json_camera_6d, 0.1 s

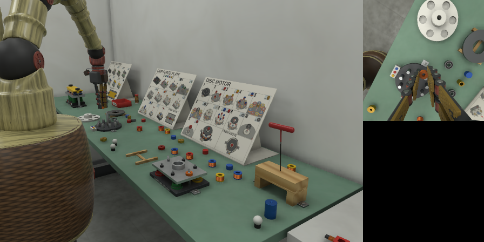R -424 -87 1540, 1 95 30, 40 -28 87, 19. Base. Camera 449, -1 -96 -28
{"arm": {"position": [-0.424, -0.087, 1.540], "rotation": [-0.917, -0.110, 0.384, 0.399, -0.280, 0.873], "gripper": 0.019}, "base": [0.000, 0.000, 0.000]}

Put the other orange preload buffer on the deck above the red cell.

{"arm": {"position": [-0.397, -0.100, 1.490], "rotation": [-0.942, -0.081, 0.325, 0.335, -0.270, 0.903], "gripper": 0.000}, "base": [0.000, 0.000, 0.000]}
